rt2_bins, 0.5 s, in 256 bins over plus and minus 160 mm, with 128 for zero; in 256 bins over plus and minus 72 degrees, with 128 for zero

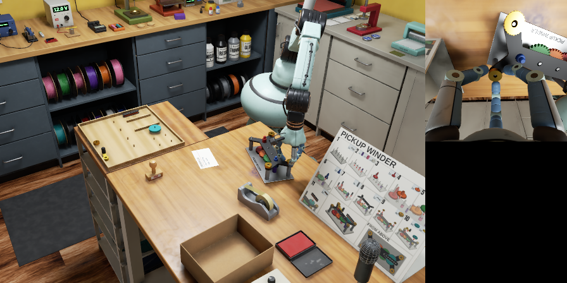R 173 -566 885, -1 2 -100, -50 87 2, 32, tips 0 -24 146, 21 12 147, -21 11 147. Base. Camera 532 -1816 1824, -40 73 -56, 87 49 1

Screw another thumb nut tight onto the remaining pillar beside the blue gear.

0 128 128 128 128 126 209 199 128 128 128 128 128 128 128 128 128 128 128 128
